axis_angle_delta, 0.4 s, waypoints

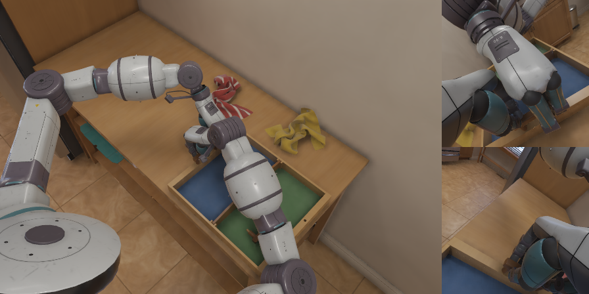R 673 199 87, 0 3 -100, 2 100 3, 10, tips 19 43 153, 28 72 155, 6 73 155. L 749 198 103, 1 -3 -100, 1 100 -3, 0, tips 21 -52 153, 30 -65 154, 6 -61 153. Base. Camera 227 -364 1114, 41 42 -81, 70 -71 -1

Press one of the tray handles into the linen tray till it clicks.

right position: 0.0 -0.1 -0.9; rotation: -0.54 0.81 0.25 0.5; gripper: 0.0; thumb: 0.4 2.9 -1.1; index: 0.1 -2.0 -0.8; middle: 0.0 -1.0 -0.5
left position: 0.1 0.1 -0.5; rotation: 0.08 0.99 -0.07 0.5; thumb: 0.1 -0.9 -0.3; index: 0.0 0.5 -0.2; middle: 0.0 -0.1 0.0
